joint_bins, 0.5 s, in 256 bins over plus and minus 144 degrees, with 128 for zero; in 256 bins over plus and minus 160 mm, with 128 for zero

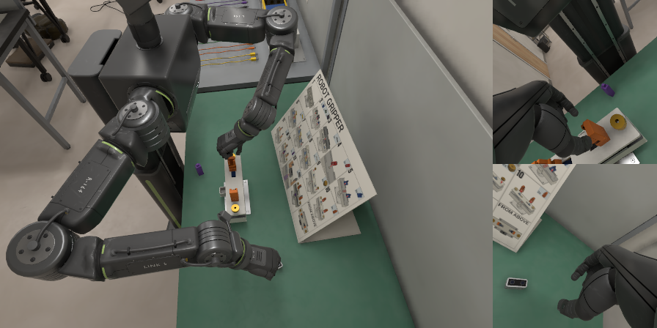R joints 92 113 -104 128 69 -45 21, 358 -442 202, 0 0 -100, 100 1 0, 19, tips 13 17 104, 13 62 105, 5 37 62, -9 34 55, -18 32 50. L joints 91 0 -104 106 124 -63 -76, 233 -106 193, 0 0 -100, 98 19 0, 20, tips 12 -16 104, 12 -62 105, 6 -36 62, -9 -34 53, -18 -33 48. Torso joints 801. Base. Camera 377 -622 912, -10 55 -83, 99 9 -7

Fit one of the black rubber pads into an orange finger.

128 128 128 128 128 128 128 61 128 128 128 128 128 128 128 128 128 128 128 128 128 128 128 128 127 128 127 129 128 128 63 128 128 128 128 128 128 128 128 128 128 128 129 128 128 128 128 128 128 128
